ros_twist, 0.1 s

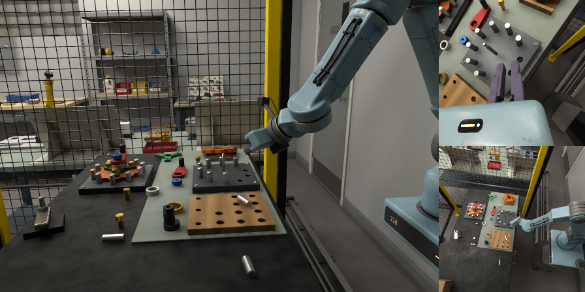R 559 -93 88, 56 -58 -60, -73 -68 -3, 11. Base. Camera 685 692 318, -5 -96 -27, -100 6 -3

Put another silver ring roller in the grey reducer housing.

twist: {linear: {x: 0.004, y: 0.089, z: 0.024}, angular: {x: 0.53, y: 0.33, z: -0.11}}
gripper: {position: 0.014}
cmd_vel: {linear: {x: 0.000, y: 0.000}, angular: {z: 0.00}}
